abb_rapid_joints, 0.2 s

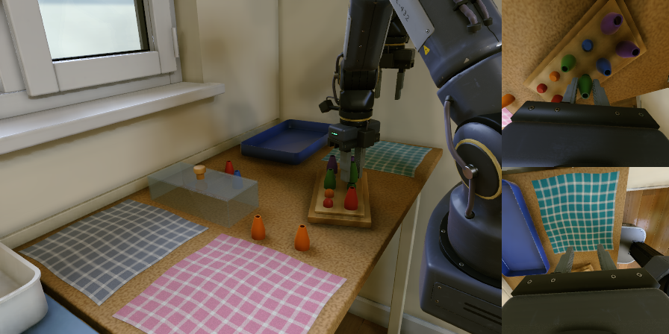R joints -23 22 -43 97 -5 61 68, 442 -330 191, 0 0 -100, -99 -14 0, 45. L joints -35 48 1 104 -25 42 39, 384 -36 63, 0 0 -100, -30 -95 0, 27. Torso joints 505. Base. Camera 24 669 397, 64 -67 -37, -73 -68 -4
T_ROB_R: MoveAbsJ [-23.4,22.0,-42.8,97.0,-5.4,60.7,67.7], vmax, fine, tool0;
T_ROB_R: g_MoveTo 44.6;
T_ROB_L: MoveAbsJ [-35.4,48.5,0.5,103.9,-24.7,42.4,38.9], vmax, fine, tool0;
T_ROB_L: g_MoveTo 27.4;
Set_torso [504.8];
Set_base [0.0,0.0,0.0];

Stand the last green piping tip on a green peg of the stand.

T_ROB_L: MoveAbsJ [-35.4,48.7,0.4,103.9,-24.8,42.2,38.9], vmax, fine, tool0;
T_ROB_L: g_MoveTo 23.6;
